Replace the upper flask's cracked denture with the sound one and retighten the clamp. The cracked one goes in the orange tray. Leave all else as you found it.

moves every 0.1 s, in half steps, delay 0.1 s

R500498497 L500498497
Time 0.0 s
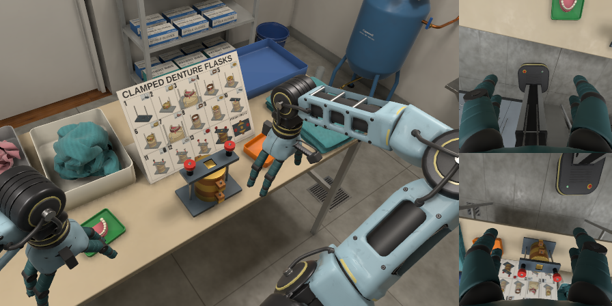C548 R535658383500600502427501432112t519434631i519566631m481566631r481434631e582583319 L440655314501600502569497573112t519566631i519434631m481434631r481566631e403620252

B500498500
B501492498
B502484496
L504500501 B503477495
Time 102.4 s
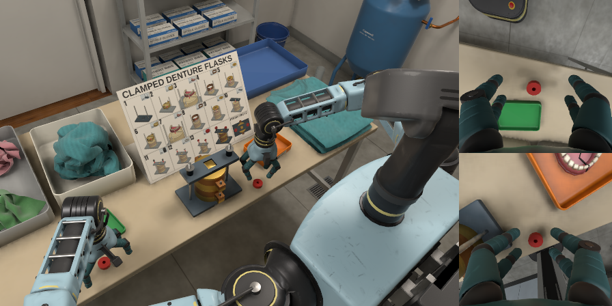C548 R536711418498600499599502512045t519469631i519531631m481531631r481469631e611637431 L436712347499600497433497426100t519558631i519442631m481443631r481558631e450634274

R500522506 L506512500t500488500i500511500m500513500r500488500
R499532504 L504518501i500511500r500488500
R499534501 L503524503t500489500i500511500m500512500r500488500
R501532499 L503530503t500488500i500511500m500512500r500488500
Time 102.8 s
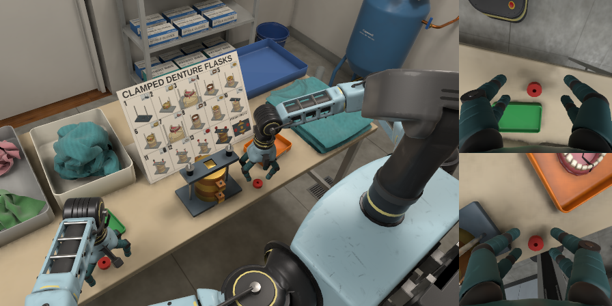C548 R536714419499600499599502512045t519469631i519531631m481531631r481469631e610639431 L436714348499600497433497426083t519549631i519450631m481452631r481549631e450635275

R503526500 L503536503t500488500i500511500m500512500r500488500
R503520500 L501532501t500488500i500511500m500511500r500488500
R503514500 L501524499t500495500i500510500m500505500r500495500
L501514499t500496500i500505500m500504500r500495500
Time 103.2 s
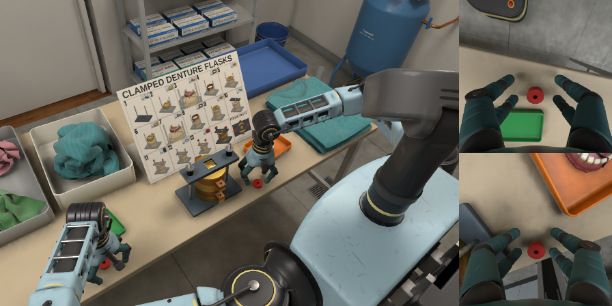C548 R536719419499600499599502512045t519469631i519531631m481531631r481469631e610641431 L436720348499600497433497426057t519535631i519462631m481465631r481536631e450636277

Lt500499500i500501500m500501500r500499500
Lt500494499i500507499m500509499r500491499
Lt500499500i500501500m500501500r500499500
Li500502500r500499500
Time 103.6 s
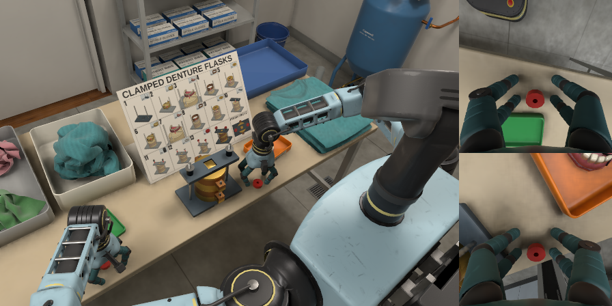C548 R536720419499600499599502512045t519469631i519531631m481531631r481469631e609641431 L436722348499600497433497426048t519531631i519467631m481469631r481532631e450637277

Lm500498500r500502500
Lm500499500
hold
R503500500
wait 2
Rt500512500i500488500m500488500r500512500 Lt500488500i500512500m500512500r500488500
L504498499501500501500
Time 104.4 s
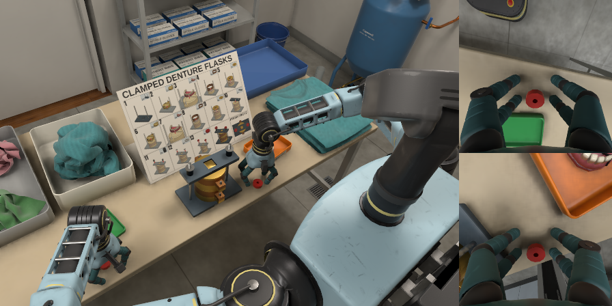C548 R536720419498600499599502512045t519469631i519531631m481531631r481469631e610641431 L436722348499600497433497426046t519531631i519469631m481469631r481531631e450637277

R504498499503500500500t500512500i500488500m500487500r500512500 Lt500487500i500513500m500512500r500488500
Rt500502499i500497499m500497499r500503499 L506498497t500498499i500503499m500502499r500498499
Rt500503498i500494497m500492497r500508497 Lt500496498i500507497m500507497r500493497
Rt500507497i500488495m500485494r500515494 Lt500493497i500512495m500514495r500486495
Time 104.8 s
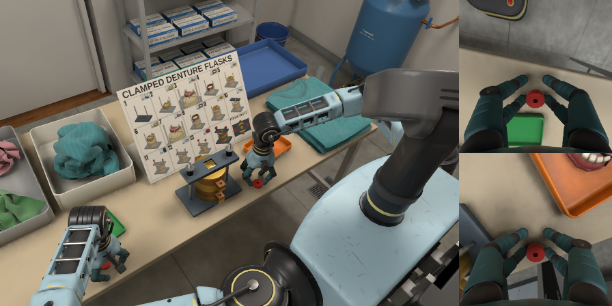C548 R536720419499600500599502512021t519482631i519519631m481522632r481477632e610641431 L436722348498600498433497426020t519518631i519481631m481478631r481522631e450637277

R501496499t500510496i500484493m500480492r500520492 L503496500t500490496i500516493m500519493r500481493
R501492499497500500500i500488495r500519493 L503492500
R500484497 L503484500i500507497
R501472499t500501500i500498500 L503474500i500502500
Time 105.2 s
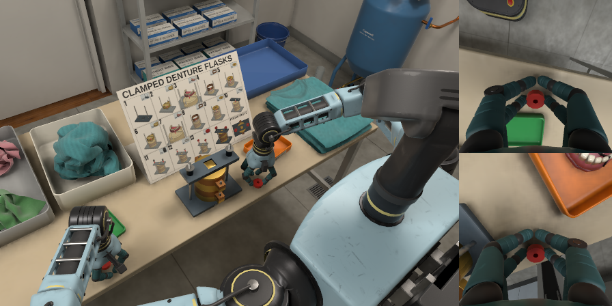C548 R536720419499600499599501512000t519490627i519505625m481520631r481479630e610641431 L436721348498600498433497426000t519509627i519495625m481480630r481520630e450637277

R501442499500494500500 L510452510i500501500e497480503
R500410503500486500500e507458504 L522430523e496478507
R493382501500472500500e501446504 L539410540499500499500e493478524
R483368500500460500500 L553400555e491476537
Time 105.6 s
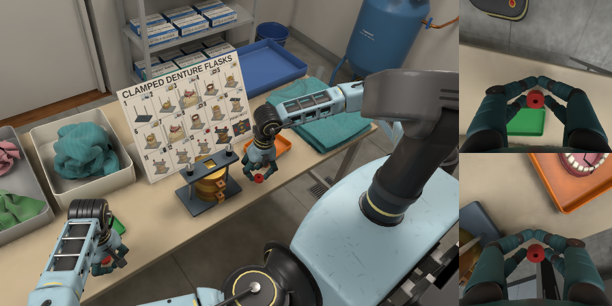C548 R536711419499600499599502515000t519490627i519505625m481520631r481479630e611637431 L438715350498600498433497426000t519509627i519495625m481480630r481520630e450634276

R470362501500450500500 L566398565e491476551
R459360504499444499500 L574402570
R446364502499442499500 L582410573
R435372499499442499500 L587418575
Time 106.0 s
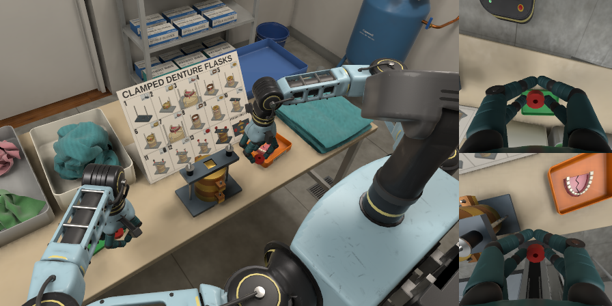C548 R533689420499600499592502540000t519490627i519505626m481520631r481479630e609628432 L447698360498600497433497426000t519509627i519495625m481480630r481520630e448630283

R418390496500448500500 L585422576
R407412496500454500500 L585422576
R410452496501468501500 L584420575501500499500
R427488496501480501500 L585420573
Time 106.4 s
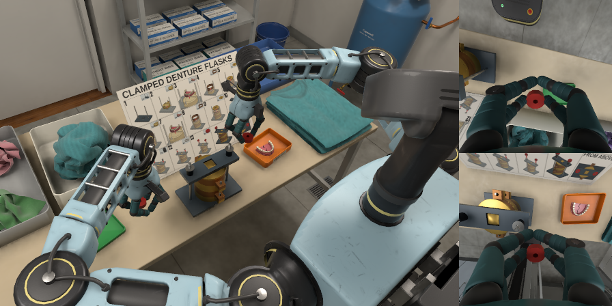C548 R521669420500600498575501566000t519490627i519505626m481520631r481479630e595620430 L461684373498600497433497426000t519509627i519495625m481480630r481520630e448626297

R455516499 L587424575
R480530500 L591434579e535464600
R496530499 L592448581
R501524499 L591462579
